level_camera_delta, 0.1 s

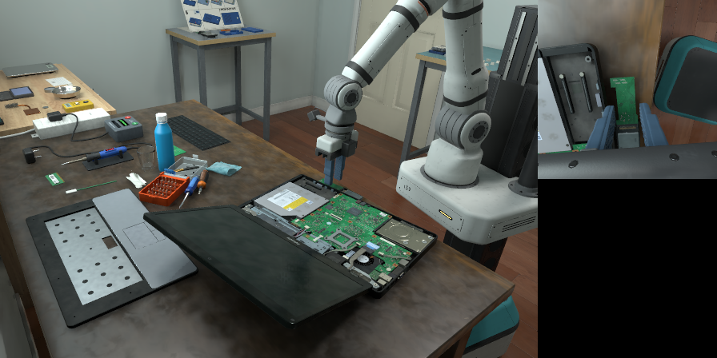R 178 516 935, 0 100 -1, 71 0 70, 30. Base. Camera 546, 1 49 87, 100 -2 0

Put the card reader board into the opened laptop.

R500506500500500500500
